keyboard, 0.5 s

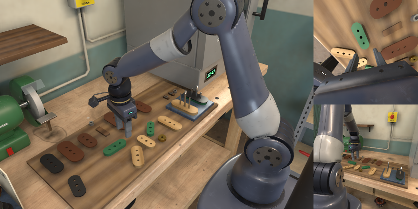R -113 580 671, 1 100 1, -61 0 79, 46. Base. Camera 1536, 0 58 82, 100 0 0

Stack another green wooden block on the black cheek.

> a29 f23 s26 q6
